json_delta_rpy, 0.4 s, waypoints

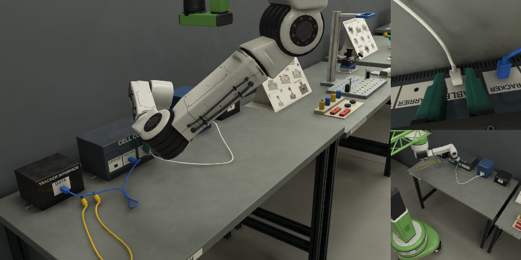R 849 -9 71, 35 0 -94, 0 100 0, 27. Base. Camera -76 805 629, 61 -70 -38, -76 -64 -5

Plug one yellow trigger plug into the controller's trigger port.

{"arm": {"position": {"x": -47.7, "y": 17.1, "z": 29.4}, "rotation": {"roll": 0.1, "pitch": 0.2, "yaw": -1.4}, "grip": 0.58}}
